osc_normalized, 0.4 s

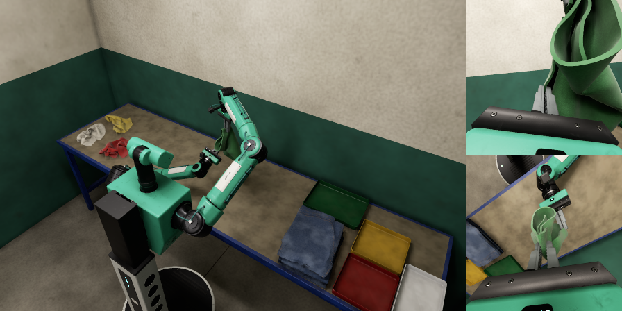R 606 -33 482, 0 0 -100, 34 94 0, 11. L 643 33 329, 90 -13 41, -2 -96 -27, 3. Base. Camera -572 -878 1470, 64 44 -63, 56 -83 0

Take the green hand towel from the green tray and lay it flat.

[-0.002, -0.003, 0.001, 0.000, 0.000, 0.000, 0.88, -0.002, -0.003, 0.001, 0.000, 0.000, 0.000, 0.96, 0.000, 0.000, 0.000]
